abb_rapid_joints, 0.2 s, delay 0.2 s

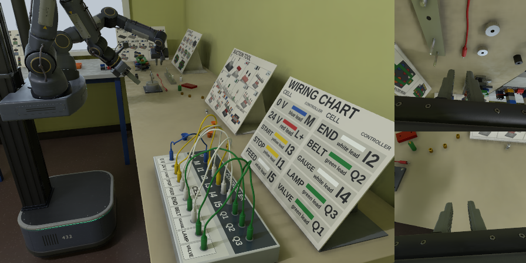R joints -7 20 1 141 28 -23 -45, 425 -143 922, 65 17 -74, 26 -97 0, 26. L joints 27 60 32 63 -91 81 -66, 604 458 876, 0 63 -78, -100 -1 0, 20. Torso joints 505. Base. Camera 380 -1472 1267, 22 88 -42, 97 -25 0
T_ROB_R: MoveAbsJ [-7.1,19.9,0.8,140.5,28.3,-22.9,-44.8], vmax, fine, tool0;
T_ROB_R: g_MoveTo 25.6;
T_ROB_L: MoveAbsJ [27.0,60.2,32.1,62.9,-90.5,81.1,-65.6], vmax, fine, tool0;
T_ROB_L: g_MoveTo 19.6;
Set_torso [504.9];
Set_base [0.0,0.0,0.0];

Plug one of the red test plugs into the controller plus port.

T_ROB_R: MoveAbsJ [-7.2,19.8,0.7,140.5,28.4,-22.8,-44.8], vmax, fine, tool0;
T_ROB_L: MoveAbsJ [27.2,61.5,28.2,61.5,-94.5,79.4,-65.0], vmax, fine, tool0;
Set_base [0.0,0.2,0.0];
